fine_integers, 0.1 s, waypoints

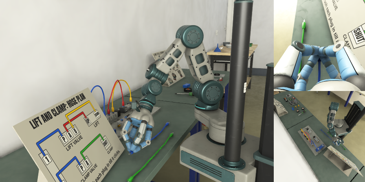R 241 360 58, -26 66 -71, 84 -21 -50, 5, tips 0 -10 153, 7 0 151, 0 14 155, -14 0 154. Base. Camera -464 916 521, 74 -62 -26, -65 -76 -3
24055,35986,5803,-19836,-12953,-1986,483,0,-1005,15285,692,0,15087,0,1378,15456,-1414,0,15437,0,0,0

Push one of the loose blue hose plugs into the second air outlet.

24656,35555,6032,-19747,-13848,-2398,0,0,475,14280,-1380,0,13500,0,-1609,13346,1474,0,13322,-49,3,-1
